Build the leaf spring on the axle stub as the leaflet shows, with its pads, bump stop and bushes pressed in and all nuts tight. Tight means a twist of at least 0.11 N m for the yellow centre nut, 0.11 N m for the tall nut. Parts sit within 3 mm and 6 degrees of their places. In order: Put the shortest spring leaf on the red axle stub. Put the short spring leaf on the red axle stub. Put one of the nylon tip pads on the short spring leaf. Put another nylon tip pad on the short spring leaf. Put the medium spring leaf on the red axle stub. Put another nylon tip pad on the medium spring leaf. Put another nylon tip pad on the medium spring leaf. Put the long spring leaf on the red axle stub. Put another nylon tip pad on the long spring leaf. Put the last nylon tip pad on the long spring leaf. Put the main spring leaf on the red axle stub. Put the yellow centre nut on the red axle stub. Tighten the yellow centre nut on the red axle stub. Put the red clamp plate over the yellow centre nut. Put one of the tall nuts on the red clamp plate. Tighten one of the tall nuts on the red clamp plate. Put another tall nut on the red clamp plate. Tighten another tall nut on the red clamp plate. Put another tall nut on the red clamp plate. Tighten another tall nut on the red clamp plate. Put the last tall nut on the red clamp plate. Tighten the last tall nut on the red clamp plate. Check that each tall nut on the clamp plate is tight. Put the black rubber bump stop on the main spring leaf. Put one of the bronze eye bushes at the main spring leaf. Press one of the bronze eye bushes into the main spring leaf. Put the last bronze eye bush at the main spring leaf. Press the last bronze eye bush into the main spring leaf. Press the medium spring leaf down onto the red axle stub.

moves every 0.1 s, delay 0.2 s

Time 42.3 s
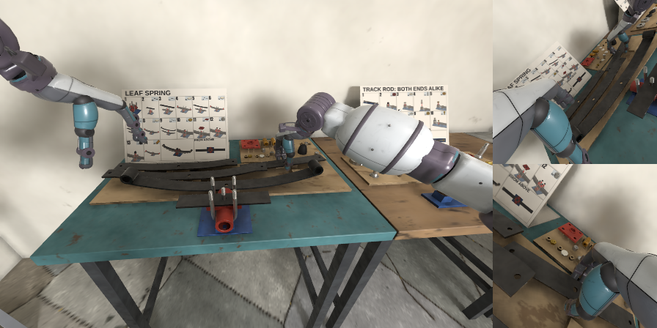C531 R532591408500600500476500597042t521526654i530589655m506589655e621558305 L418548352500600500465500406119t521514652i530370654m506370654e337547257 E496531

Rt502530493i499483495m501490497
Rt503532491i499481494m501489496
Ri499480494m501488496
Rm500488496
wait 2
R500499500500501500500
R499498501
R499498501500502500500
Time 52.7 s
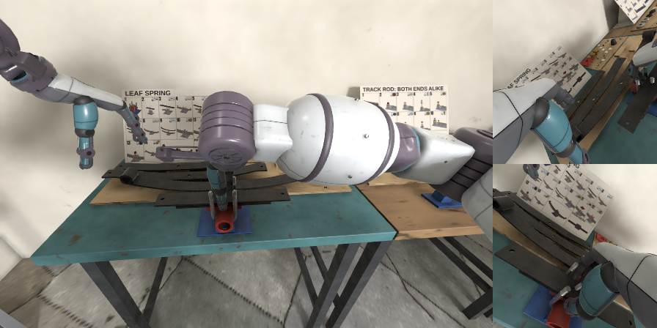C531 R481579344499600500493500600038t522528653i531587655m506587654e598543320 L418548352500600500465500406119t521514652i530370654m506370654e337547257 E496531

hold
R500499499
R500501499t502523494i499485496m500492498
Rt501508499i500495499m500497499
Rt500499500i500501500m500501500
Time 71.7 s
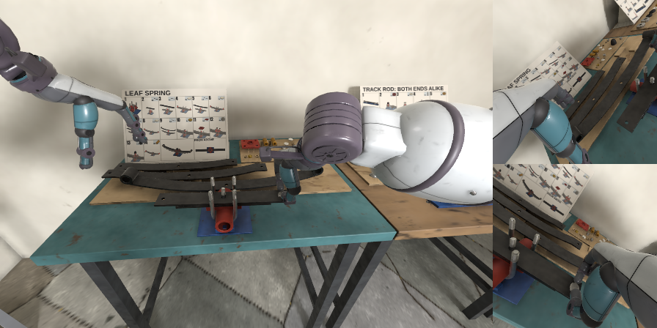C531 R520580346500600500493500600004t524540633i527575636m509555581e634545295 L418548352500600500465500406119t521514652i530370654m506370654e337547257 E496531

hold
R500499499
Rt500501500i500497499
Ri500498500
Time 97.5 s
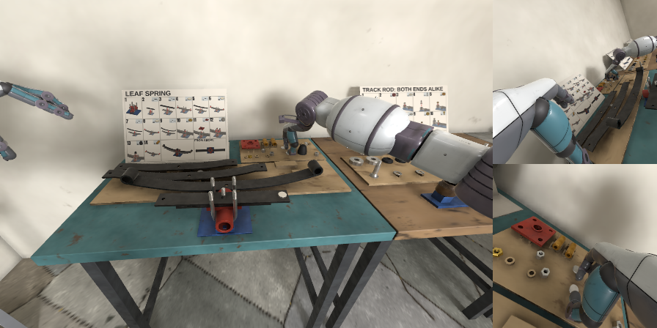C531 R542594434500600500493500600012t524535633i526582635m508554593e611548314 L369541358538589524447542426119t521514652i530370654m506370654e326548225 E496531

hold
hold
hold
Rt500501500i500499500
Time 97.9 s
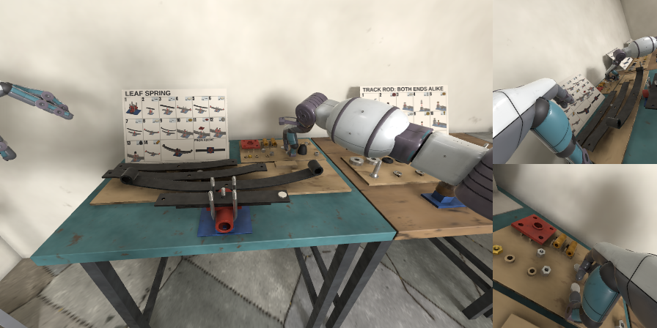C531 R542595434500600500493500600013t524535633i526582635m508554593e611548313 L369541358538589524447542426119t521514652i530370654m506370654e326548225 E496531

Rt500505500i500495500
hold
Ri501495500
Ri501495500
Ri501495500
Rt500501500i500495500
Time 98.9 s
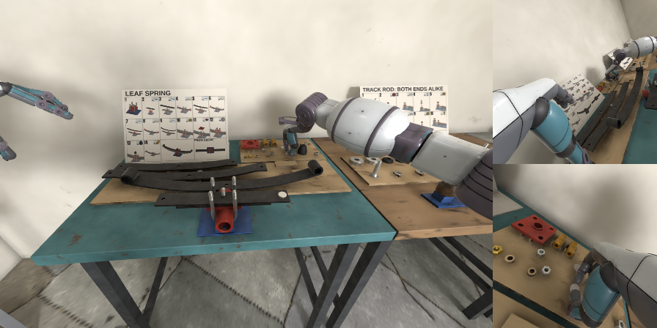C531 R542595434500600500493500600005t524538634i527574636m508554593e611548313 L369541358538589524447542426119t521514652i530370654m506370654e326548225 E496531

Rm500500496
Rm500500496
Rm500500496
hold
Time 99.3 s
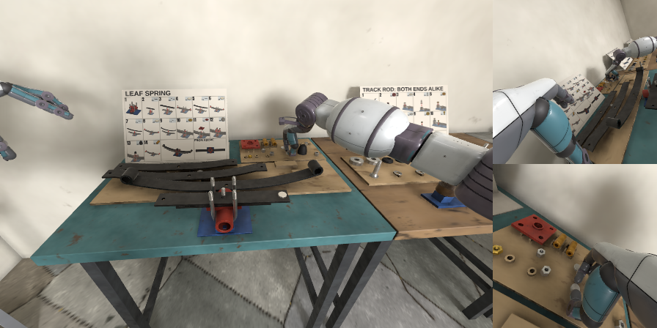C531 R542595434500600500493500600005t524539633i527575635m508554588e611548313 L369541358538589524447542426119t521514652i530370654m506370654e326548225 E496531

hold
hold
R500501499
hold
R500501500
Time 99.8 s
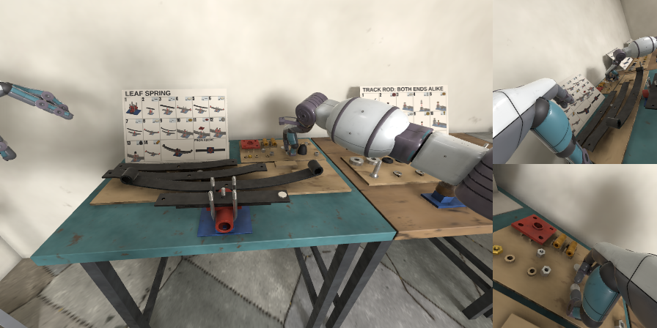C531 R542595434500600500493500600005t524539633i527575635m508554584e611548313 L369541358538589524447542426119t521514652i530370654m506370654e326548225 E496531

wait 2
R500499500
R500498500
R500496501
R501494501
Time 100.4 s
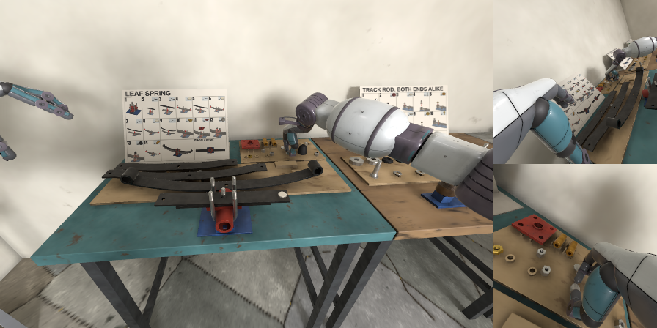C531 R542595434500600500493500600005t524539633i527575635m508554584e611548313 L369541358538589524447542426119t521514652i530370654m506370654e326548225 E496531

R500494500
R500495500
hold
R500499500
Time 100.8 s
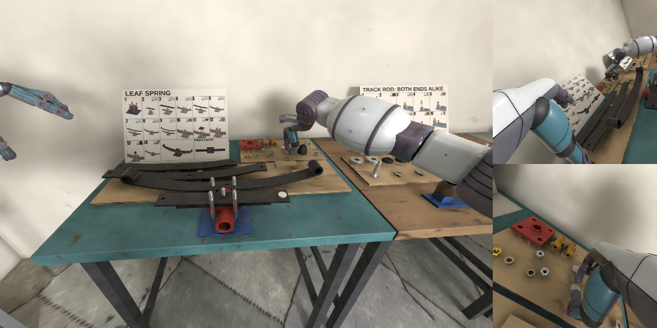C531 R543593434500600500493500600005t524539633i527575635m508554584e611547313 L369541358538589524447542426119t521514652i530370654m506370654e326548225 E496531

hold
hold
R500495498
R500490497
R501483495
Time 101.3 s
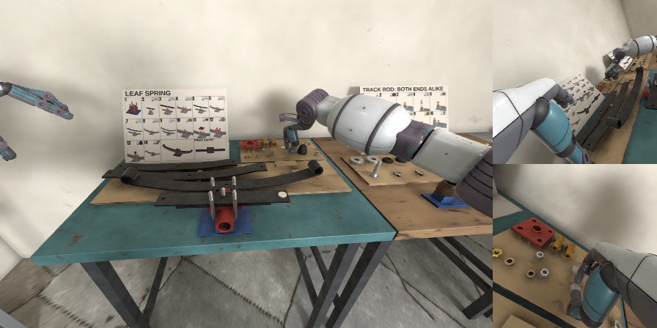C531 R543592434500600500493500600005t524539633i527575635m508554584e611547313 L369541358538589524447542426119t521514652i530370654m506370654e326548225 E496531

R501478493
R500471491e506485497
R499467489
R495468487
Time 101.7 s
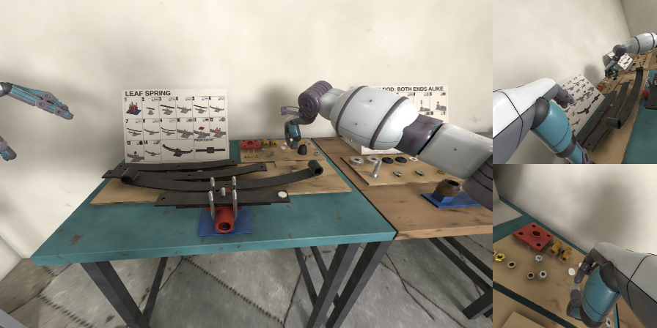C531 R543584431500600500493500600005t524539633i527575635m508554584e612545312 L369541358538589524447542426119t521514652i530370654m506370654e326548225 E496531

R489473486
R479483483
R470492481e495493503
R463496478
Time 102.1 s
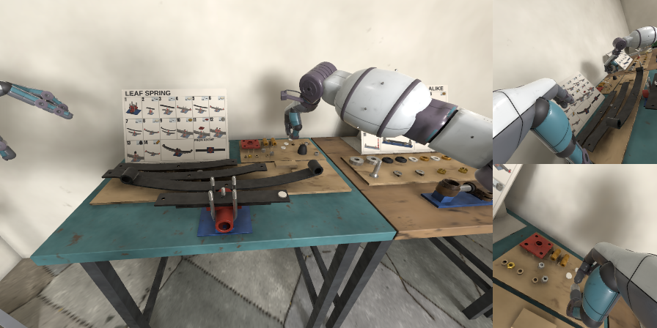C531 R540572426500600501493499600005t524539633i527575635m508554584e614539312 L369540358538589524447542426119t521514652i530370654m506370654e326548225 E496531

R460496476
R460496476e488496507
R462497478
R462497479
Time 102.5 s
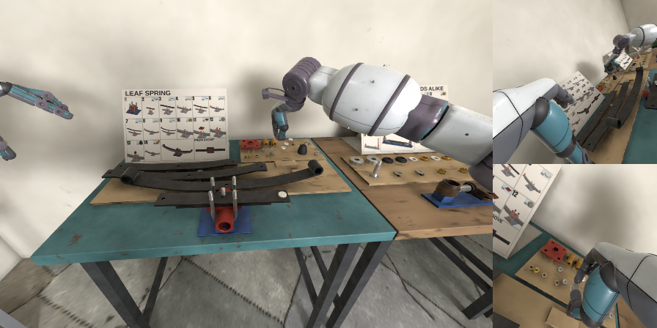C531 R524570416500600501493499600005t524539633i527575635m508554584e612537313 L369541358538589524447542426119t521514652i530370654m506370654e326548225 E496531

R460498479e484496509
R460497478
R461496477
R461497476
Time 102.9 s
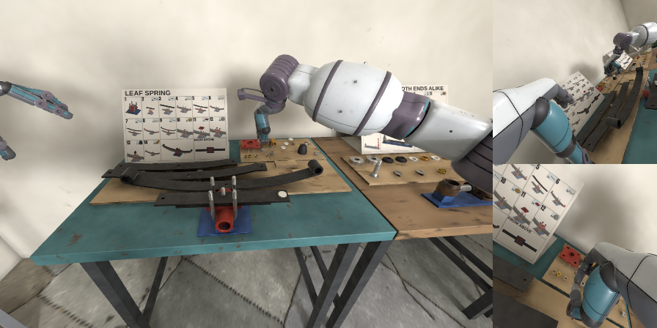C531 R508568407500600501493499600005t524539633i527575635m508554584e606535316 L369540358538589524447542426119t521514652i530370654m506370654e326548225 E496531

R462498475e481495508
R463498475
R463496475
R462497474e476495509
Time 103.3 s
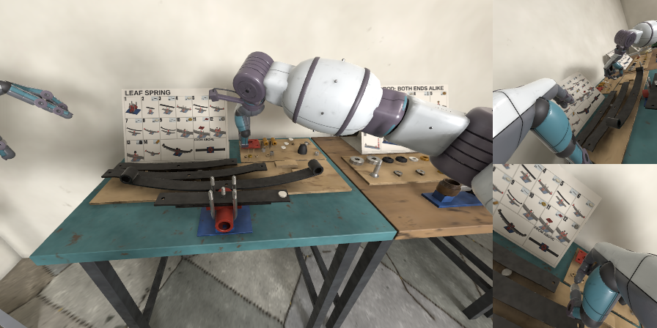C531 R491567397500600501493499600005t524539633i527575635m508554584e598534320 L369540358538589524447542426119t521514652i530370654m506370654e326548225 E496531

R462497474
R461497474
R461497475e472495508
R461498476
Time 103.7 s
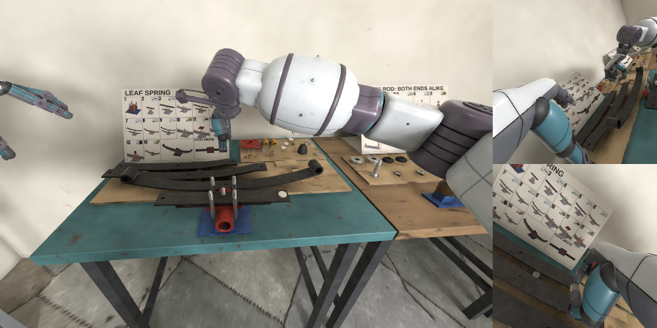C531 R476566386500600500493500600005t524539633i527575635m508554584e588532324 L370540358538589524447542426119t521514652i530370654m506370654e326548225 E496531

R462499476
R463500476e470496506
R465499476
R471500472
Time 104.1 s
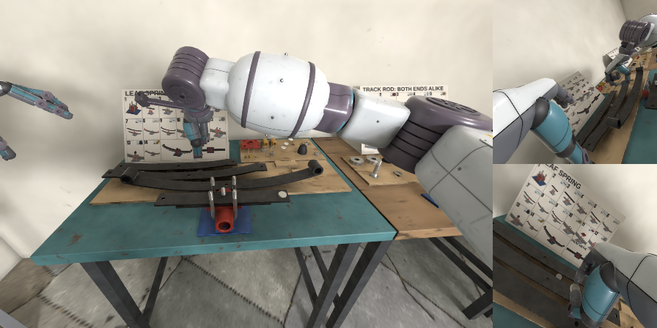C531 R459565376500600500493500600005t524539633i527575635m508554584e575531327 L369540358538589524447542426119t521514652i530370654m506370654e326548225 E496531

R477503466e482499503
R484504462
R488504460t502503499m500501499
R490504461e491500501
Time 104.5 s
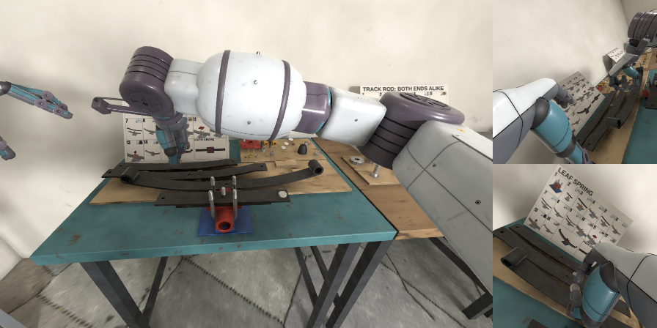C531 R448565363500600500493500600005t524539633i527575635m508554584e565529329 L370540358538589524447542426119t521514652i530370654m506370654e326548225 E496531

R492506464
R494508471
R496512479
R498516489e497506500
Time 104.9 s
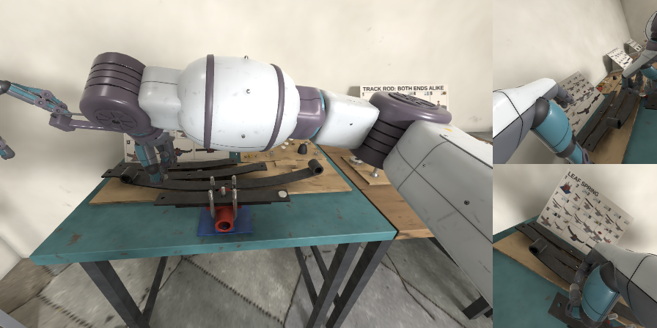C531 R444568347500600501493499600005t525539633i527574635m508555583e561529330 L369540358538589524447542426119t521514652i530370654m506370654e326548226 E496531

R499519496 Le500499499
R500516500
R500512500
R499504500
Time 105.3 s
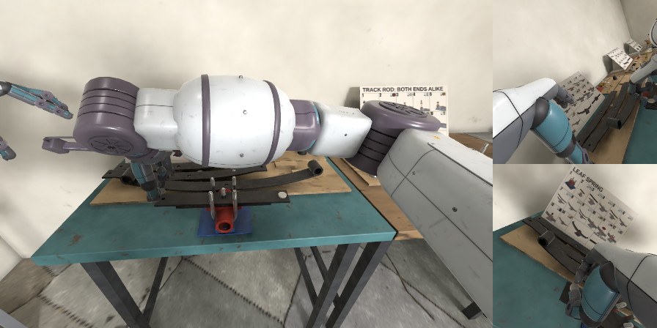C531 R443575343500600500493500600005t525539633i527574635m508555583e559533330 L369540358538589524447542426119t521514652i530370654m506370654e326548225 E496531

hold
hold
hold
R502501501
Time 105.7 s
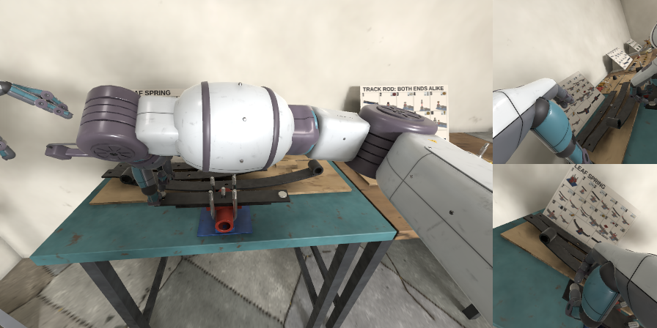C531 R443577343500600500493500600005t525539633i527574635m508555583e559535330 L369540358538589524447542426119t521514652i530370654m506370654e326548225 E496531

R503502501
R503503500
R502503500
R501502500t499504499
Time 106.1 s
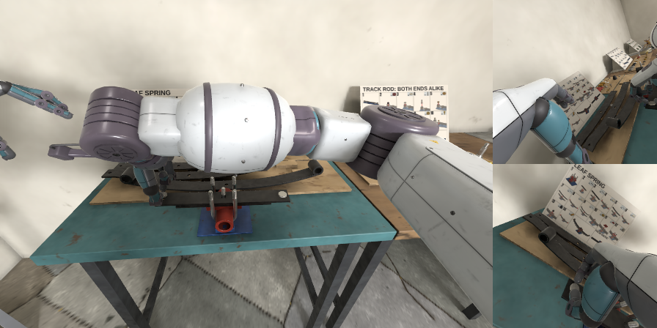C531 R443577343500600500493500600005t525539633i527574635m508555583e560535330 L369540358538589524447542426119t521514652i530370654m506370654e326548225 E496531

R500502500
R500502500
R500502500
hold
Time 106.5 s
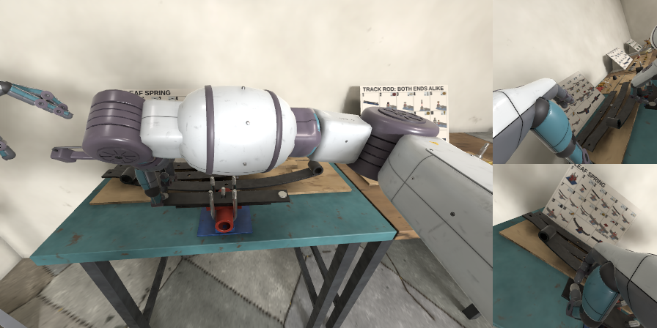C531 R444578343500600500493500600005t524539633i527575635m508555583e560536330 L369540358538589524447542426119t521514652i530370654m506370654e326548225 E496531

R500502501
Re501497500
hold
hold
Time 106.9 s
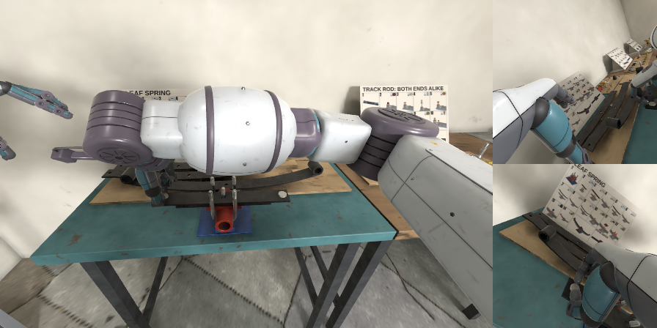C531 R444578343500600500493500600005t524539633i527574635m508555583e560536330 L369540358538589524447542426119t521514652i530370654m506370654e326548225 E496531

hold
R499501500
hold
hold
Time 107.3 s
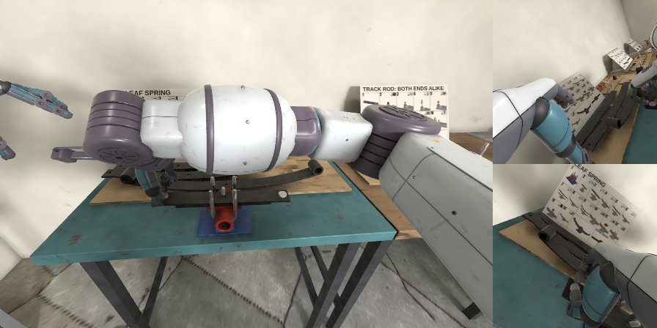C531 R444578343500600500493500600005t524539633i527574635m508555583e560535330 L369540358538589524447542426119t521514652i530370654m506370654e326548225 E496531

hold
R499500500
R499499500
R499498500
